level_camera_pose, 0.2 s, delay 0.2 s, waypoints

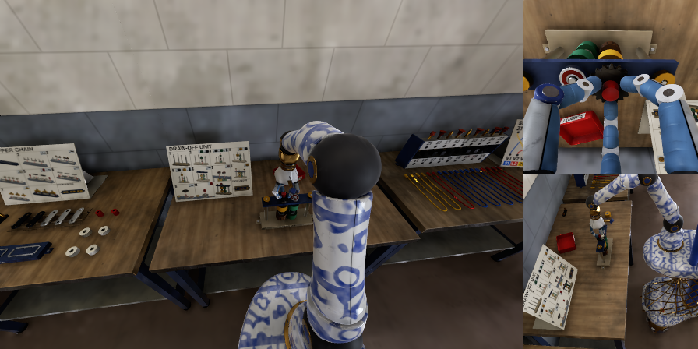R 93 560 485, -1 100 0, -92 -1 39, 26, tips 0 -21 147, 18 11 147, -19 11 147. Base. Camera 1621, 0 68 73, 100 0 0
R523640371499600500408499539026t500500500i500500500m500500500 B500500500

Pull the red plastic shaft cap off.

R523639371499600500408499539000t500516493i481489490m519489490
